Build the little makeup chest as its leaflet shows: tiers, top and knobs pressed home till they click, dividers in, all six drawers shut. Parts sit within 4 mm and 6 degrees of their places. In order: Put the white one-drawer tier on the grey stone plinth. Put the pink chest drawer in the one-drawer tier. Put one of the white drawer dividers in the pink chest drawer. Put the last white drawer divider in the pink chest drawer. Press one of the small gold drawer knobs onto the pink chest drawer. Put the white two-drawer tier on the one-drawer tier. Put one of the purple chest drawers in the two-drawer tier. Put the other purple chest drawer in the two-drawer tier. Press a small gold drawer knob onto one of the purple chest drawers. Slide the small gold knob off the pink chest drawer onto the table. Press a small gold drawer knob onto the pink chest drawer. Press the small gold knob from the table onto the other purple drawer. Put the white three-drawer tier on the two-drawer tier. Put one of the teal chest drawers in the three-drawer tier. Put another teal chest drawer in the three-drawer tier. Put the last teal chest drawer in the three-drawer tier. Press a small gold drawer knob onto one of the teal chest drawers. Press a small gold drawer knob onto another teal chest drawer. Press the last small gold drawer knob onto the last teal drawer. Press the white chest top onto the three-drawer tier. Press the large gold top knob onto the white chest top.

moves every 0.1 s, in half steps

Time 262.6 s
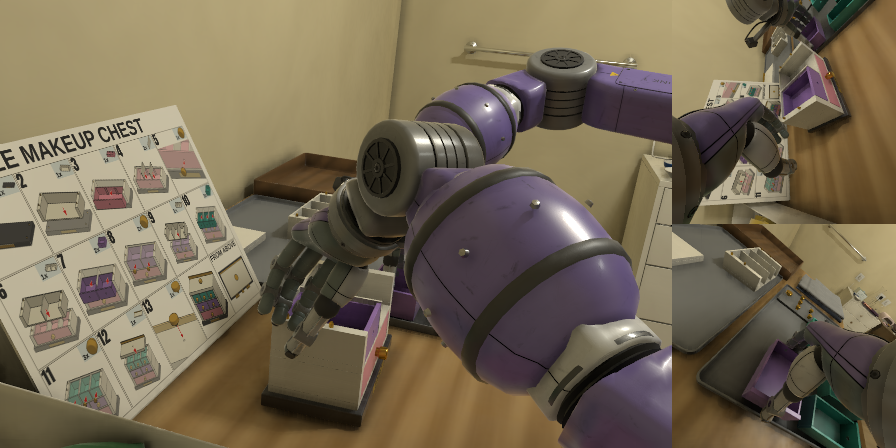C519 R532596476501600500529500596094t516489624i521598625m504599625r487599622e582524491 L498574391458591494514500401036t515479624i521427625m504428625r487428621e559553313

R498458500500498500500
R499452498500494500500t498524504i500489502
R499452498500488500500
R497456493500480500500
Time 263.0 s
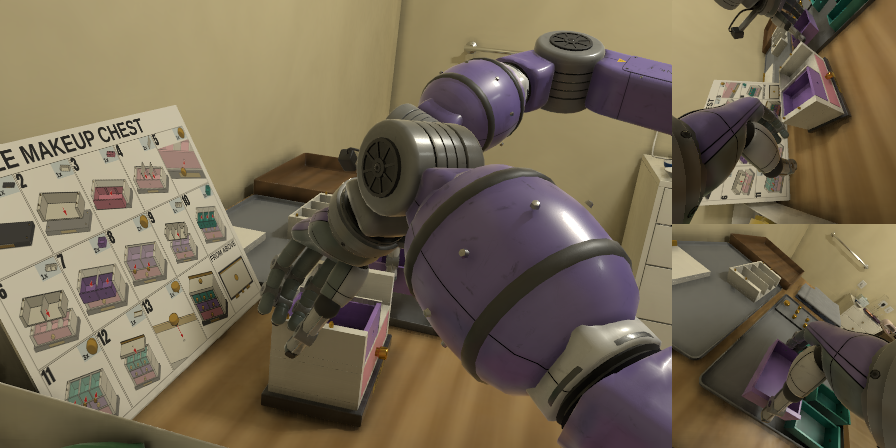C519 R531587476500600500523500597094t515490624i521599625m504599625r487599622e583518492 L498574391458591494514500401036t515479624i521427625m504428625r487428621e559553313

R496456491500476500500
R494454488500470500500
R496458489500468500500e513468507
R495460487500466500500
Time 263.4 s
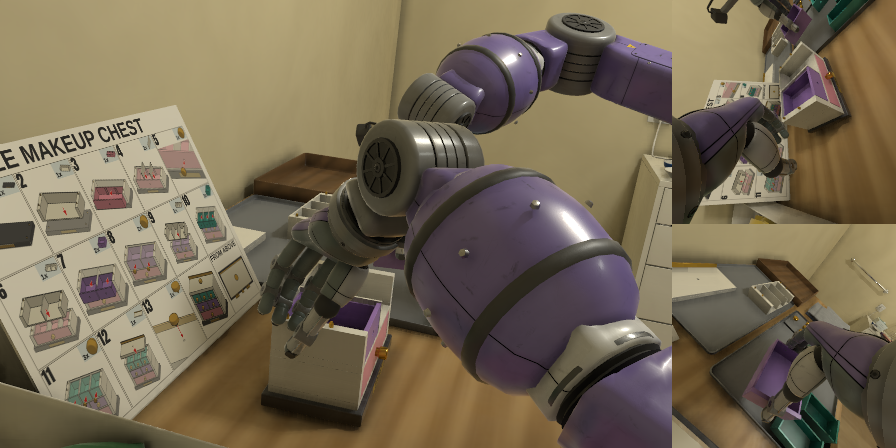C519 R530577474500600500500500600094t515490624i521599625m504599625r487599622e586512494 L498574391458591494514500401036t515479624i521427625m504428625r487428621e559553313

R496462483500466500500
R495466478498466500500
R493470476498466500500
R492478473500466500500
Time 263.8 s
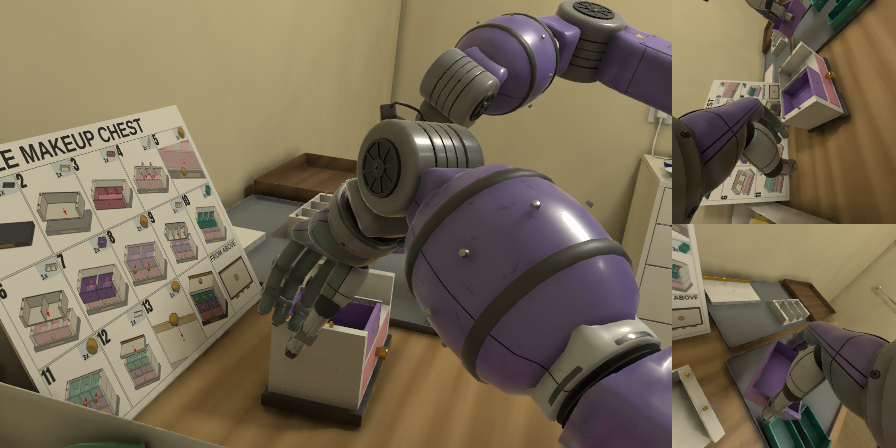C519 R529570469501600499475501597094t515490624i521599625m504599625r487599622e588508495 L498574391458591494514500401036t515479624i521427625m504428625r487428621e559553313

R493484470500466500500e503484497
R490490465500466500500
R488494462500466500500
R487496460500468500500
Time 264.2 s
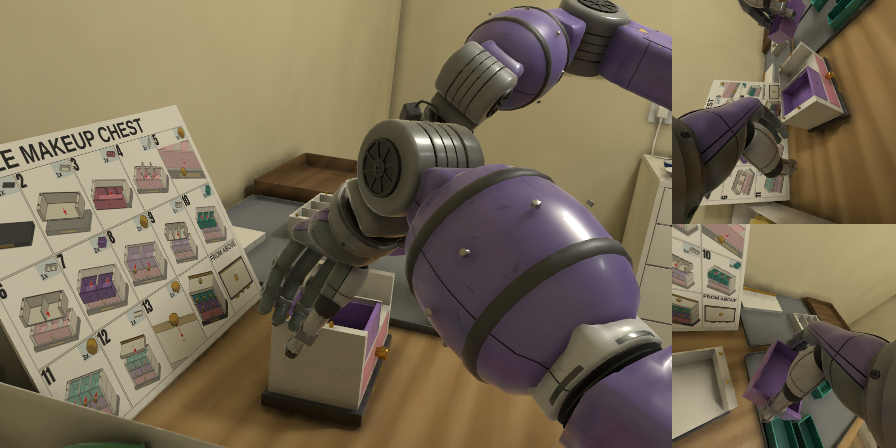C519 R527568461501600500451500587094t515490624i521599625m504599625r487599622e588505494 L498574391458591494514500401036t515479624i521427625m504428625r487428621e559553313

R486496456498466500500
R486498454498466500500
R486500456500466500500e494496488
R486500456500466500500
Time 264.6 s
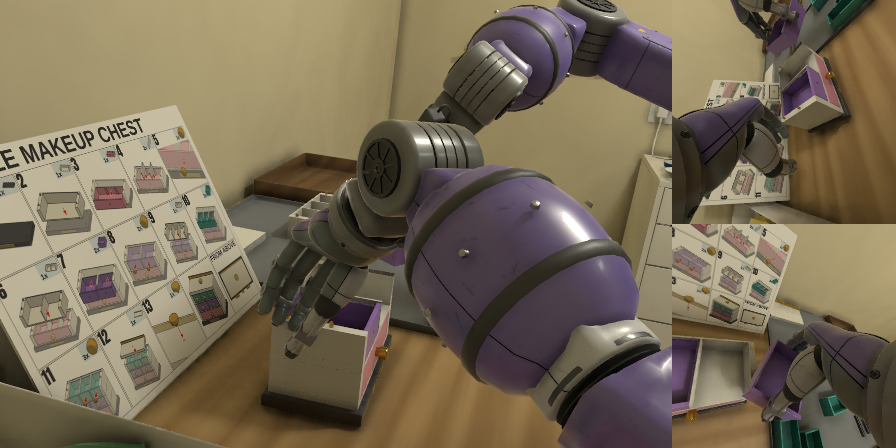C519 R523568452501600500431501572094t515490624i521599625m504599625r487599622e587505492 L498574391458591494514499401036t515479624i521427625m504428625r487428621e559553313

R488500456500466500500t498522504m501491501r499496501
R487500458498466501500
R487502460498466501500
R490506465500466500500e497502497
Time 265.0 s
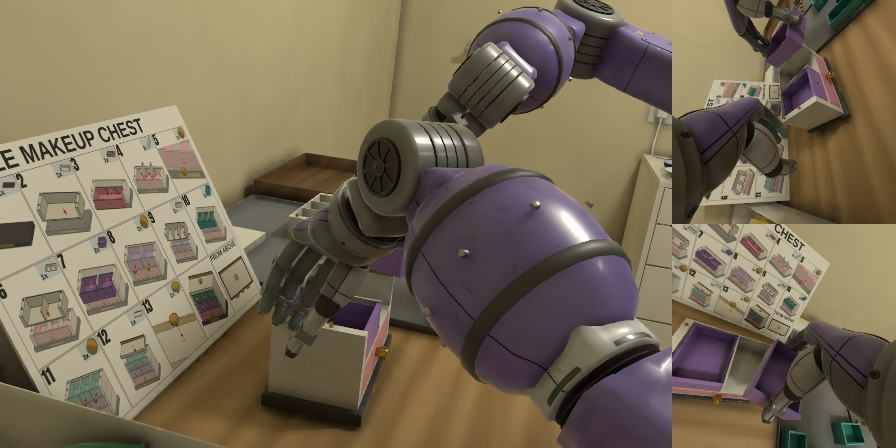C519 R520568443501600500415501552095t515489623i521599625m504600626r487600622e585506491 L498574391458591494514500401036t515479624i521427625m504428625r487428621e559554313

R489508467500466500500
R491510469498466500500
R490512471498468500500
R493508478500474502500
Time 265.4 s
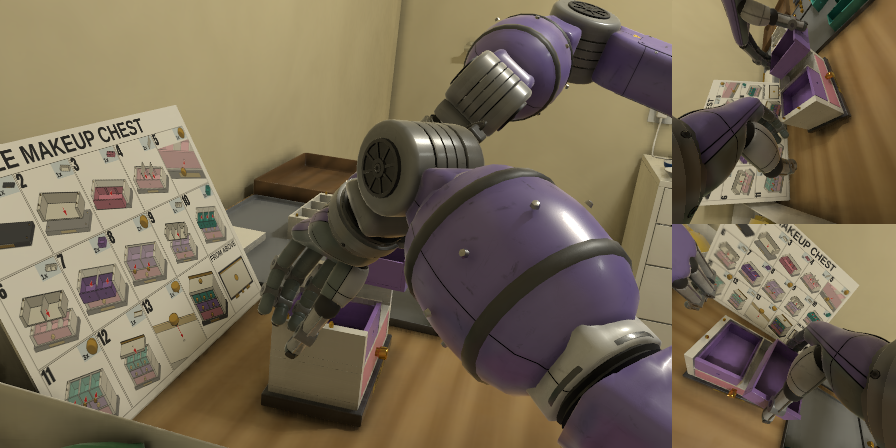C519 R518571436501600500405501530095t515489623i521599625m504600626r487600622e585508490 L498574391458591494514499401036t515479624i521427625m504428625r487428621e559553313

R495506485500482502500
R500502492
Rt500523504m500490500r500497500
hold
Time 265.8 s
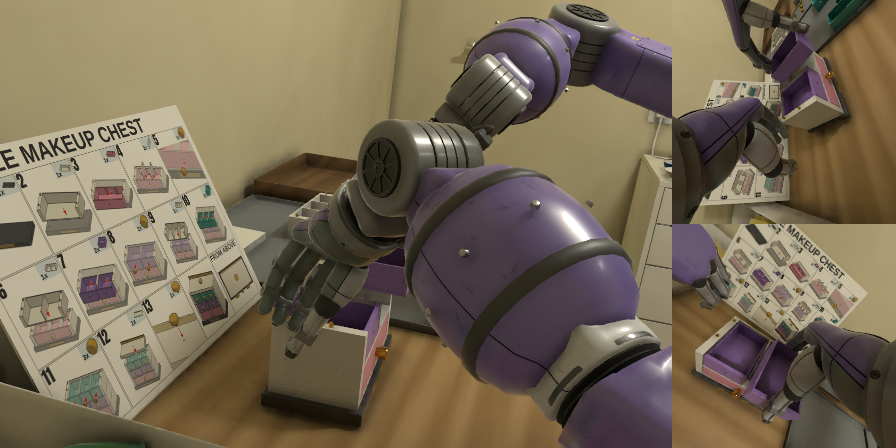C519 R518571435501600500403501525094t515490624i521599625m504600625r487600622e584509490 L498574391458591494514500401036t515479624i521427625m504428625r487428621e559553313

R500500500
Rt500522504r500496501
hold
hold
R500504500500498498500
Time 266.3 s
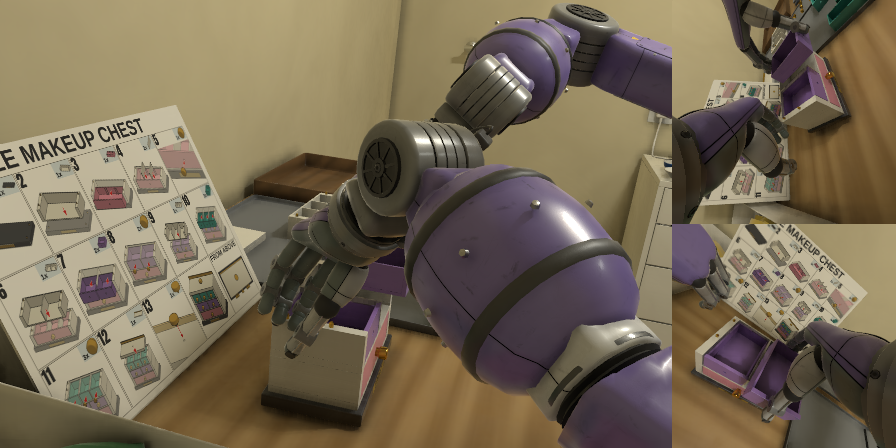C519 R518571435501600500403501525094t515490624i521599625m504600625r487600622e584509490 L498574391458591494514500401036t515479624i521427625m504428625r487428621e559553313

R500506500503498497500
R500508500503498497500
R500508500502498499500
hold
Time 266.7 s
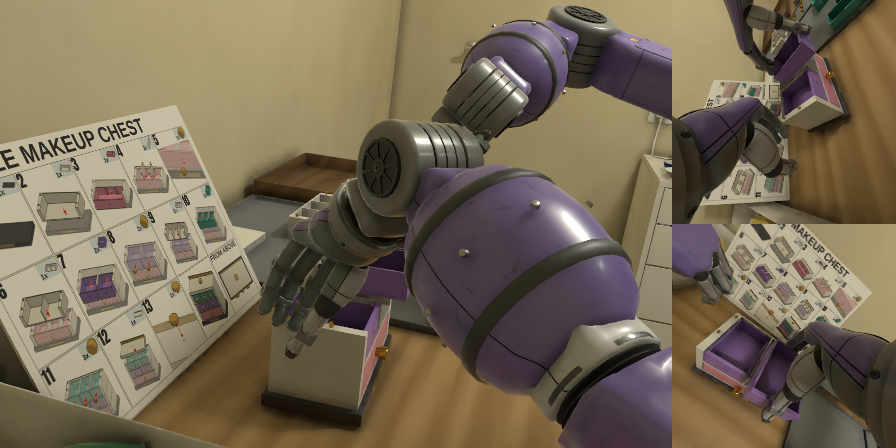C519 R518573435503600501403502523094t515490624i521599625m504599625r487600622e584510490 L498574391458591494514500401036t515479624i521427625m504428625r487428621e559553313

hold
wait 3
R500502502
Re500494498
R501504502
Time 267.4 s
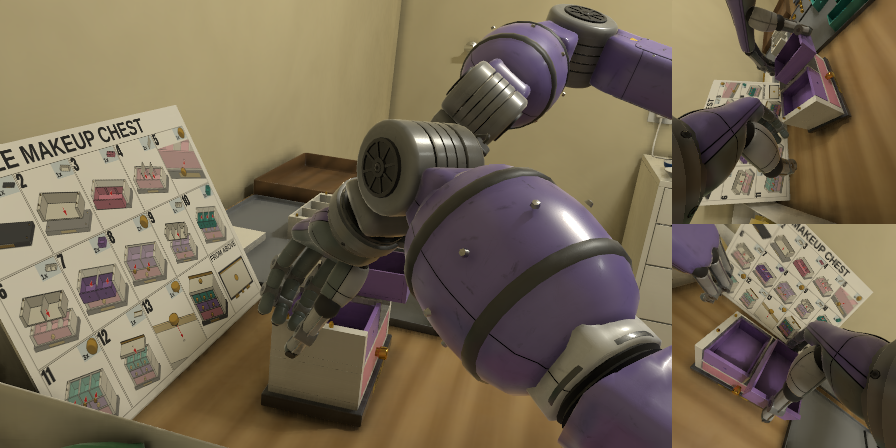C519 R518574435503600502403502523094t515490624i521599625m504599625r487600622e584509490 L498574391458591494514500401036t515479624i521427625m504428625r487428621e559553313

R500504500
R500504500t498522504
R500504500
hold
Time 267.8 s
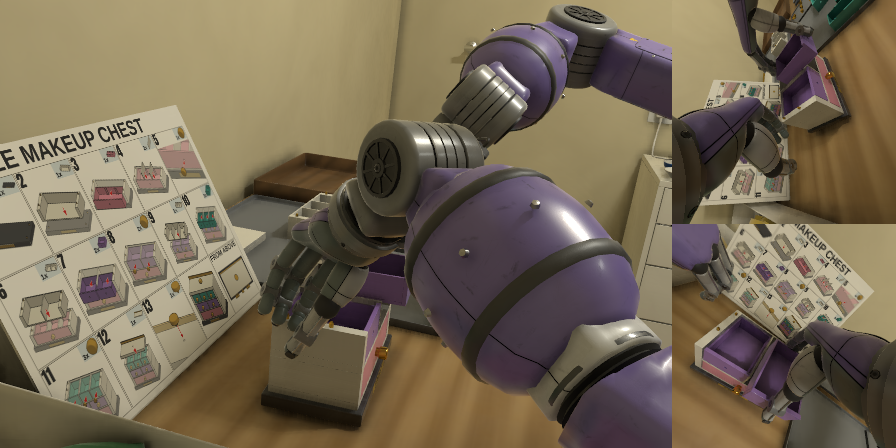C519 R518575435503600502403502523095t515489623i521599625m504599625r487600622e584509490 L498574391458591494514500401036t515479624i521427625m504428625r487428621e559553313

R500502500
R500502500
hold
hold
hold
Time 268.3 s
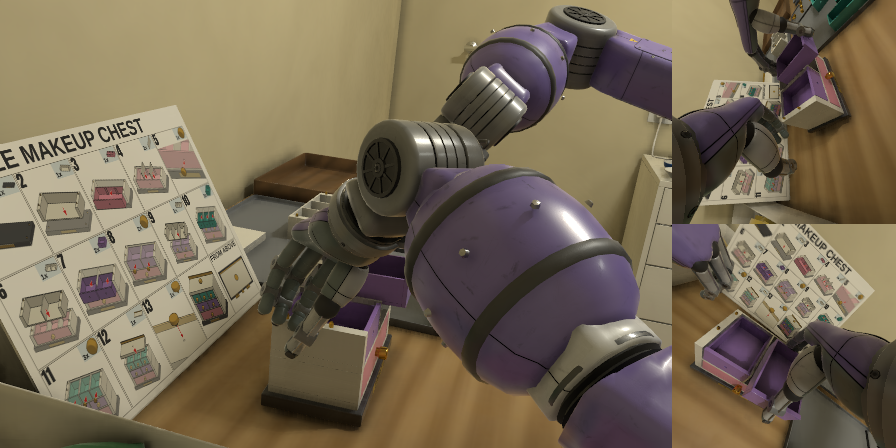C519 R518575435503600502403502523095t515489623i521599625m504599625r487600622e584510490 L498574391458591494514500401036t515479624i521427625m504428625r487428621e559553313

R500506500
R502514500
R502520500
R500520500
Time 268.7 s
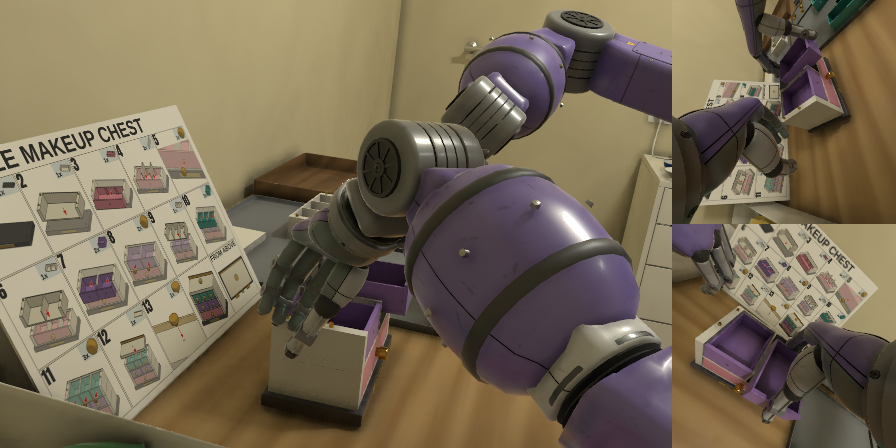C519 R518577435503600502403502523095t515489623i521599625m504599625r487600622e583511490 L498574391458591494514500401036t515479624i521427625m504428625r487428621e559553313

R500518500
R500516500
R502518500
R502518500
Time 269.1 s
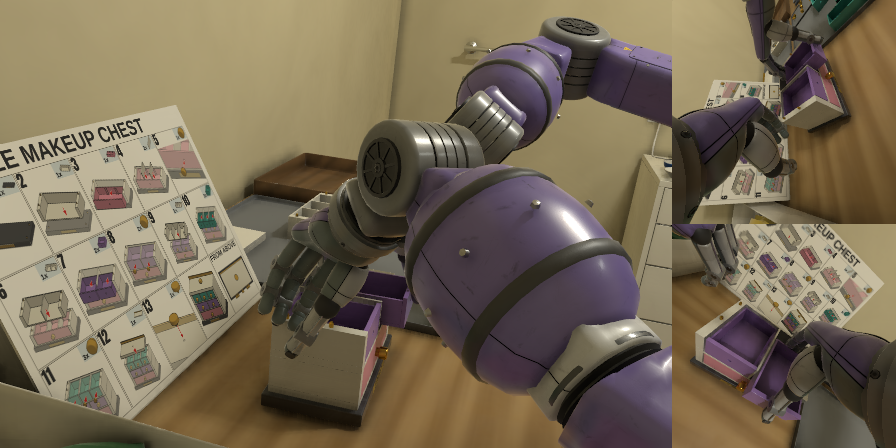C519 R519582435503600502403502523095t515489623i521599625m504599625r487600622e583513490 L498574391458591494514500401036t515479624i521427625m504428625r487428621e559553313

R500514502t500522504m500490500r501497500
R498510501
hold
hold
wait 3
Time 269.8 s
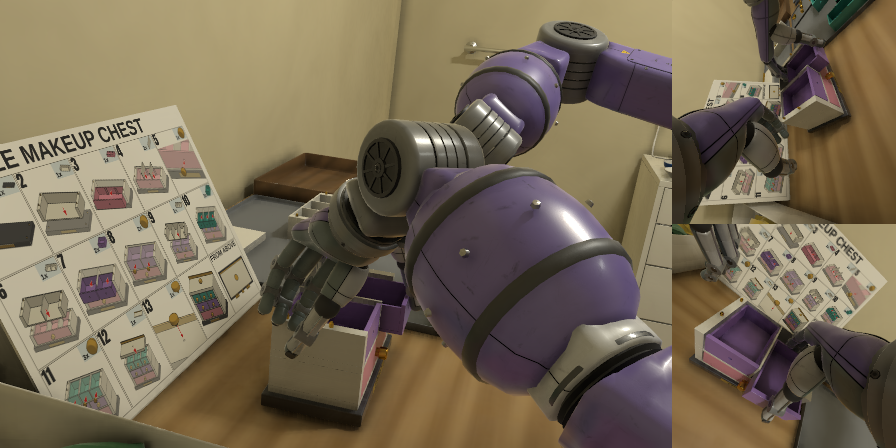C519 R518584435502600502403502523094t515490624i521599625m504599625r487600622e582515490 L498574391458591494514500401036t515479624i521427625m504428625r487428621e559553313

R502502500t499511502i500494501m500495500r500498500
R502502499t500499500i500499500m500499500r500499500
R502500499500500498500i500501500m500501500r500501500
Rt500499500i500502500m500502500r500502500
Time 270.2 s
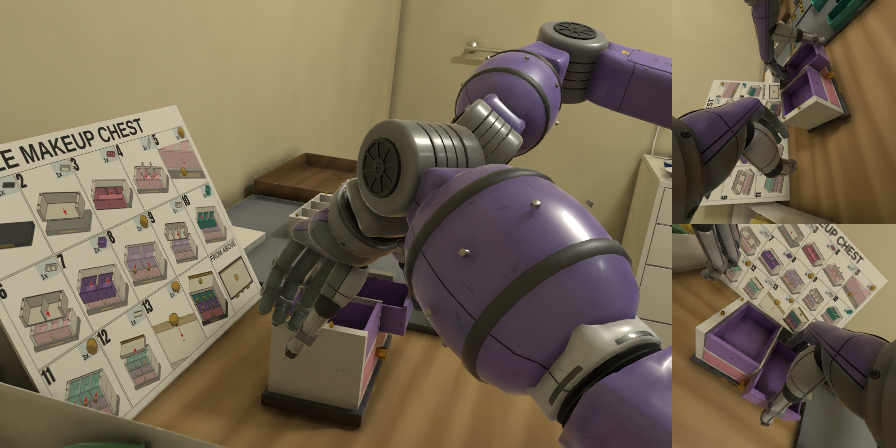C519 R519584435503600502403502523096t515487623i521600625m504601625r487600622e582515490 L498574391458591494514500401036t515479624i521427625m504428625r487428621e559553313

Rt500499500i500502500m500503500r500503500
Ri500502500m500503500r500503500
Ri500504500m500504500r500505500
Rt500501500i500504499
Rm500502500
hold
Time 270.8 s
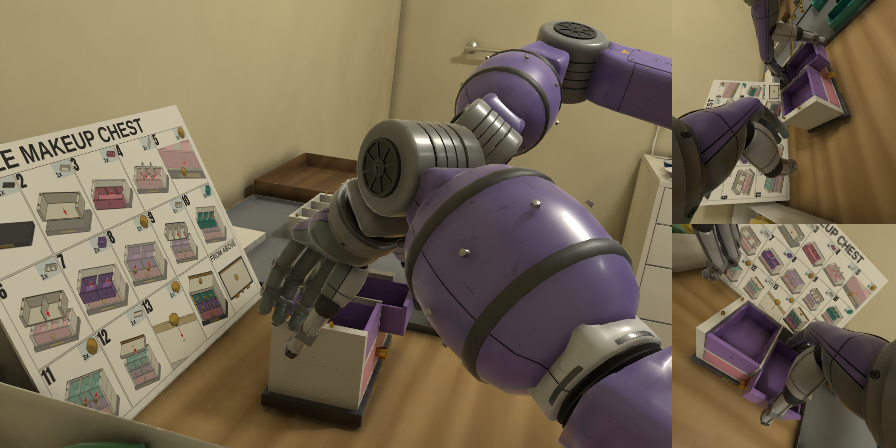C519 R519584435503600502403503523096t516487623i521606624m504606625r487607622e582515490 L498574391458591494514500401036t515479624i521427625m504428625r487428621e559553313

hold
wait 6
R500498500501500504500
R502496499503500507500
R504496499502500511500e504488501
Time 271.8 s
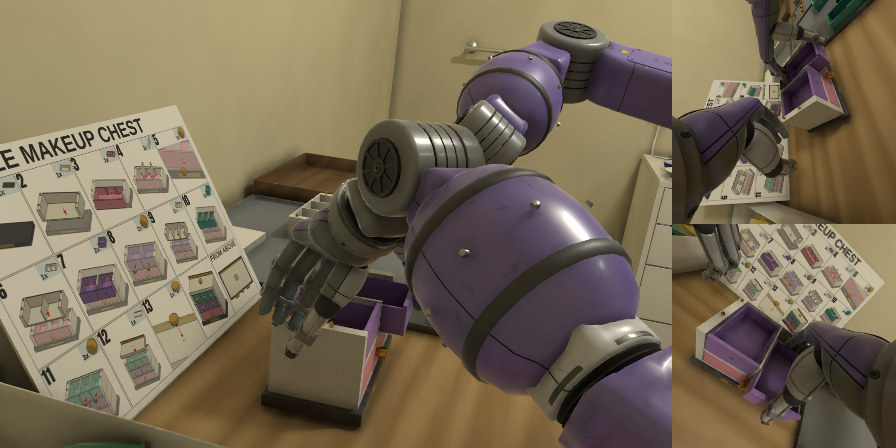C519 R519583435501600503403500523096t515487623i521606624m504606625r487607622e582515490 L498574391458591494514500401036t515479624i521427625m504428625r487428621e559553313

R504494499503500513500
R504492501503500513500
R502490500503500513500
R502492499503498513500
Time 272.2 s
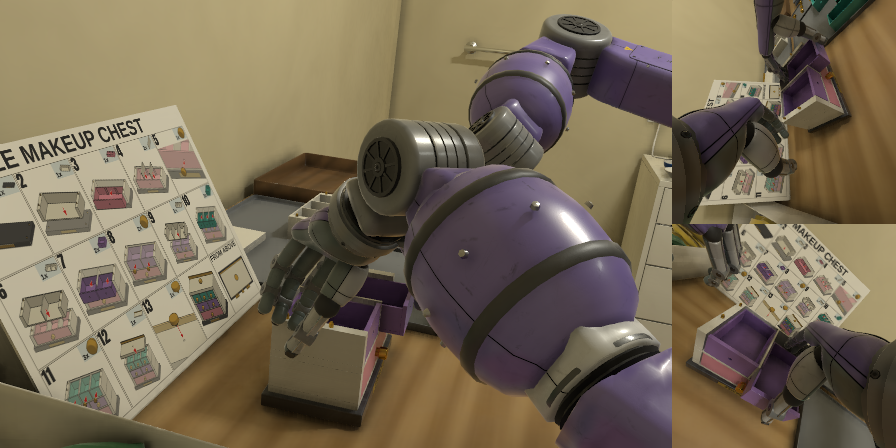C519 R519582435491599505403490523096t515487623i521606624m504606625r487607622e583513490 L498574391458591494514500401036t515479624i521427625m504428625r487428621e559554313

R503492497503498513500
R502492499503500513500
R502492499503500513500
R502494499502500511500
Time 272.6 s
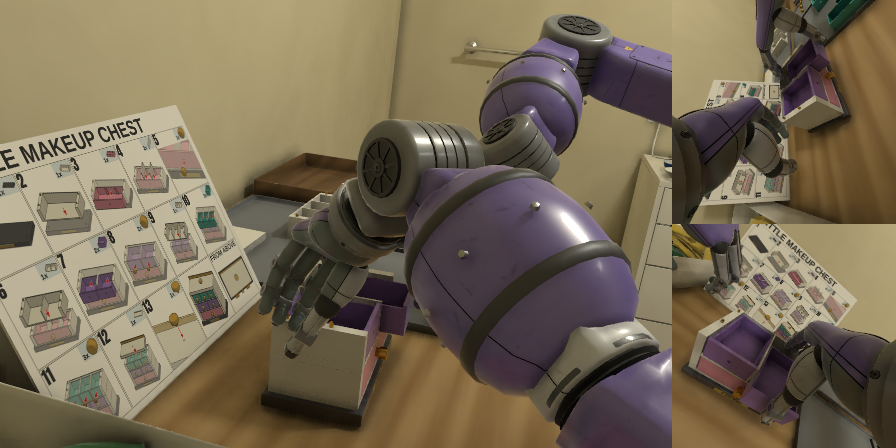C519 R519580435481598507405480522096t515487623i521606624m504606625r487607622e583513491 L498574391458591494514500401036t515479624i521427625m504428625r487428621e559554313

R502498499502500509500
hold
R500500498
hold
hold
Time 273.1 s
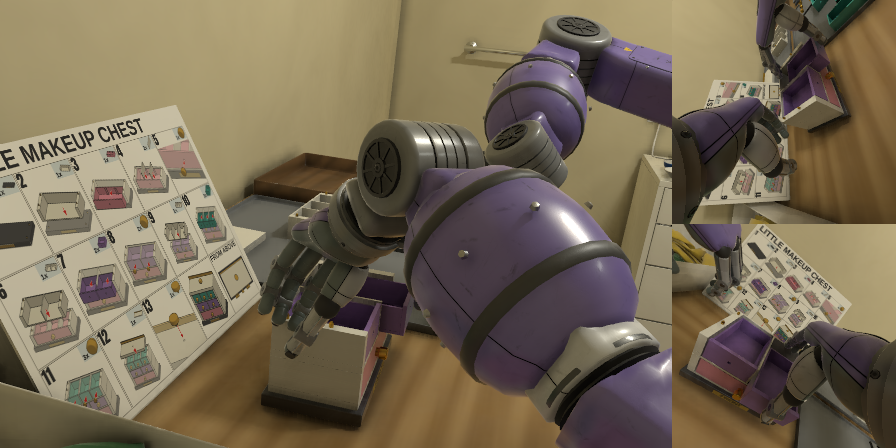C519 R519579434477597508405476522096t515487623i521606624m504606625r487607622e583513491 L498574391458591494514500401036t515479624i521427625m504428625r487428621e559554313

hold
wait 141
R495502503
R488504506
R484504507
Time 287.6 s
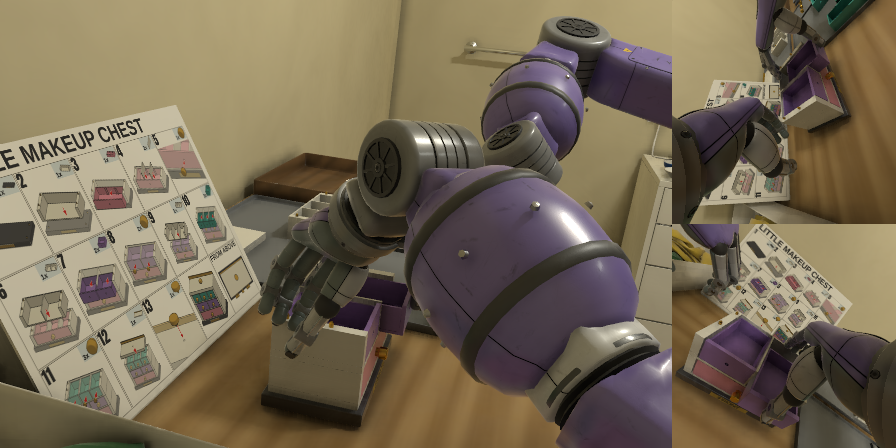C519 R518580435478597508405476522096t515487622i521606624m504606625r487607622e583514491 L498574391458591494514500401036t515479624i521427625m504428625r487428621e559554313

R482502506
R482500506
R483502504
R483502504
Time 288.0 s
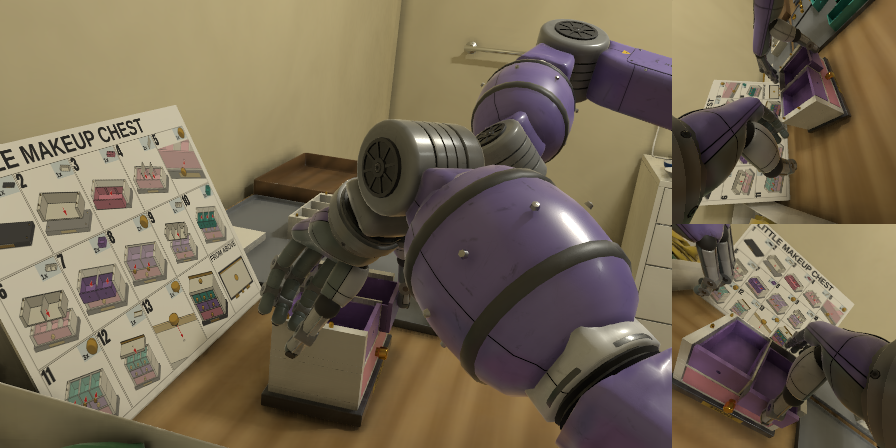C519 R514580436478597508405476522096t515487622i521606624m504606625r487607622e583515491 L498574391458591494514500401036t515479624i521427625m504428625r487428621e559554313

R483500504e497498495
R485500505
R489500504
R493502503
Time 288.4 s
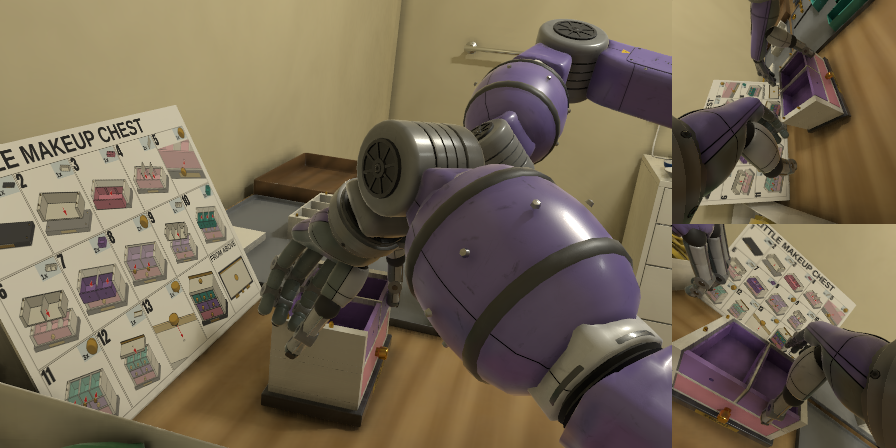C519 R511580437478597508405476522096t515487622i521606624m504606625r487607622e582515490 L498574391458591494514499401036t515479624i521427625m504428625r487428621e559553313

R493498503
Rt500502501
hold
hold
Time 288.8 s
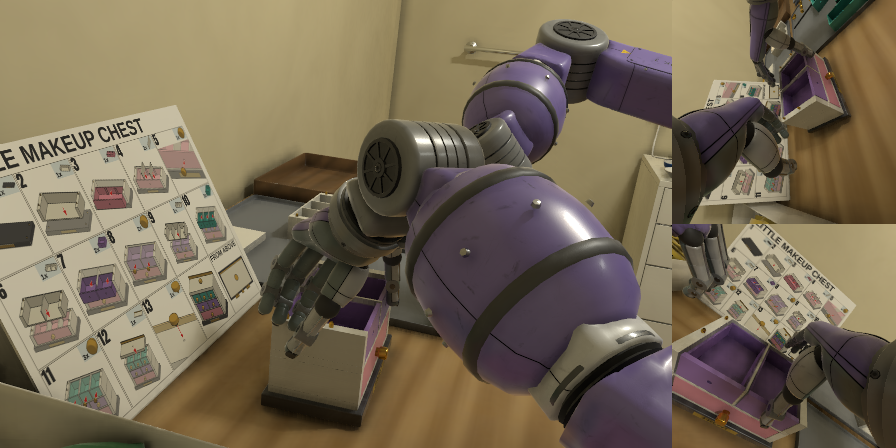C519 R511580437478597508405476522096t515485622i521606624m504606625r487607622e582515490 L498574391458591494514500401036t515479624i521427625m504428625r487428621e559553313

Rt499505501
Rt499506502
hold
Rt499506502
hold
R500500502t500507502
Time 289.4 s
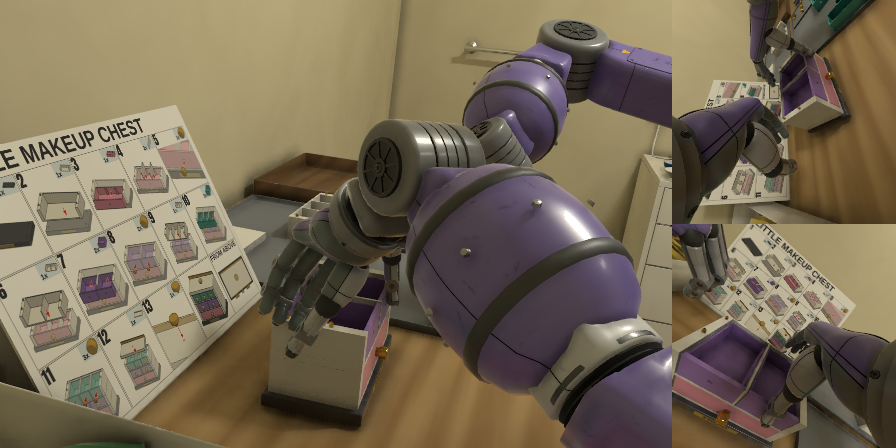C519 R511580437478597508405476522096t515486622i521606624m504606625r487607622e582515490 L498574391458591494514500401036t515479624i521427625m504428625r487428621e559553313

R502492500t500507502
R508482502t500507502
R513470505
R518466512498500500500e519474517
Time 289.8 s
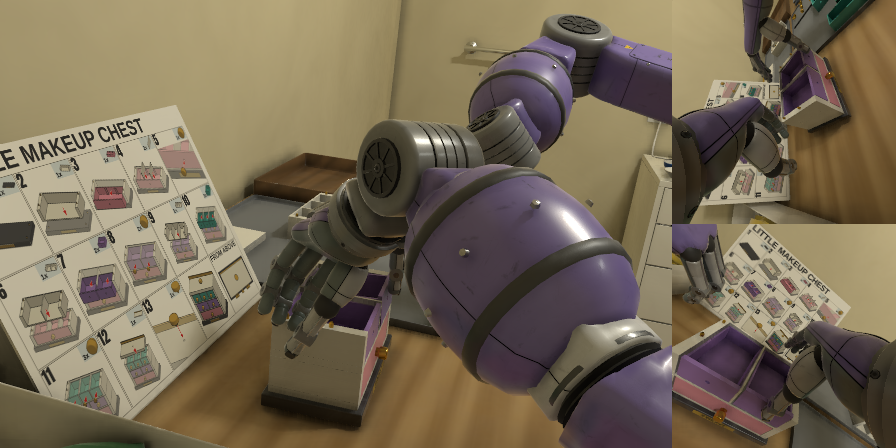C519 R513575438477597508405476522096t515492624i521606624m504606625r487607622e584513491 L498574391458591494514500401036t515479624i521427625m504428625r487428621e559553313

R525468526496500499500 L500500500502500500500
R528476546492500498500t500497499 L500500500502500499500
R534484567488500497500t500495499 L500500500504500499500
R538494585484500496500e578504580 L501502502504500499500
